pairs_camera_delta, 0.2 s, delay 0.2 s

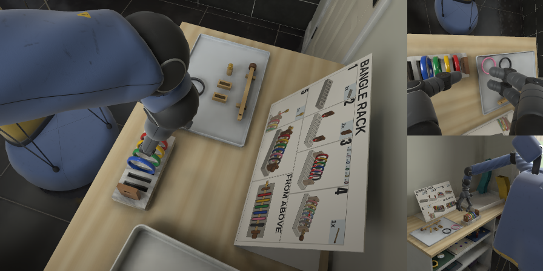R -91 -37 656, -17 4 98, 48 -87 12, 52, tips 0 -38 163, 15 36 164, -15 36 164. Base. Camera 678, 6 -50 -86

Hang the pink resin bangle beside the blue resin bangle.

position x=+11 y=-14 z=+14 rotation rx=-2.4 ry=-4.3 rz=-17.1 grip=-8 thumb thumb_x=+0 thumb_y=+4 thumb_z=-4 index index_x=+0 index_y=-6 index_z=-4 middle middle_x=+0 middle_y=-6 middle_z=-4 | base forward=+0 left=+0 turn_left=+0.0
